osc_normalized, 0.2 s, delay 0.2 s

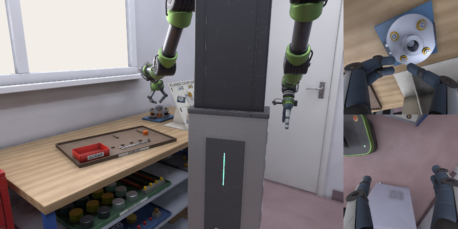R 600 -220 45, 0 0 -100, 100 0 0, 126, tips 0 -75 146, 12 74 147, -12 74 147. L 582 567 117, 1 0 -100, 74 -67 0, 22, tips 0 20 129, 12 -18 131, -12 -19 130. Base. Camera -960 -119 436, 91 35 -23, 35 -94 -1

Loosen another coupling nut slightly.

[0.000, 0.000, 0.000, 0.000, 0.000, 0.000, -1.00, 0.000, 0.000, 0.000, 0.000, 0.000, 0.000, 0.000, 0.000, 0.000, -0.010, -0.030, -0.003, 0.013, 0.002, -0.187, 0.65, 0.000, 0.000, 0.000, 0.000, 0.000, 0.000, 0.000, 0.000, 0.000, 0.000, 0.000, 0.000]
